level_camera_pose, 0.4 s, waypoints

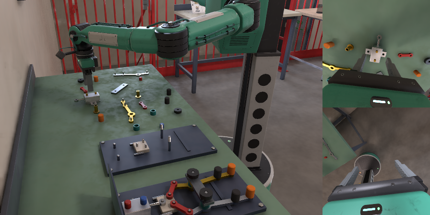R -87 254 1713, 1 100 0, 3 0 100, 110. L -295 464 1071, 0 100 0, -41 0 91, 60. Base. Camera 1397, 0 47 88, 100 0 0
R478563678501600500503500600110 L426616518500600500459500591060 B500500500

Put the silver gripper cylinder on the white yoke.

L426626518500600500460500592060
